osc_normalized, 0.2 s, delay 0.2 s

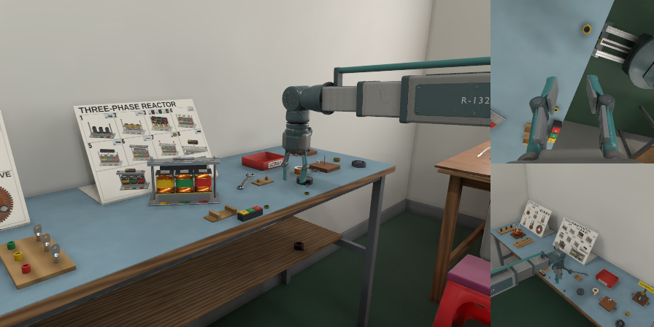R 686 -36 72, 1 0 -100, -94 -34 -1, 39. Base. Camera 43 772 384, 70 -66 -26, -68 -73 1

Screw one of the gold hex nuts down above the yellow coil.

[0.009, 0.209, -0.071, 0.002, 0.005, 0.016, 0.20, 0.000, 0.000, 0.000]
